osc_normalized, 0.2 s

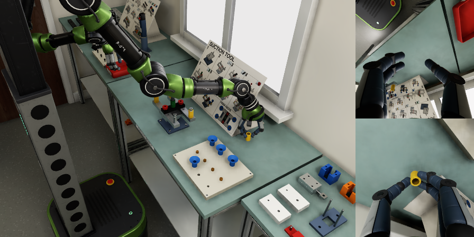R 612 -477 52, 0 0 -100, -63 77 0, 11, tips 0 -15 145, 12 14 146, -12 12 146. L 319 164 187, 26 -6 -97, 68 72 14, 42, tips 0 30 145, 12 -29 146, -12 -29 146. Base. Camera -213 -1152 970, 43 64 -63, 83 -56 -1

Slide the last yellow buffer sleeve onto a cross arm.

[-0.184, 0.145, 0.143, 0.000, 0.000, 0.000, 1.00, 0.000, 0.000, 0.000, 0.000, 0.000, 0.000, 0.000, 0.000, 0.000, 0.000, 0.000, 0.000, 0.000, 0.000, 0.000, 0.33, 0.000, 0.000, 0.000, 0.000, 0.000, 0.000, 0.000, 0.000, 0.000, 0.000, 0.000, 0.000]
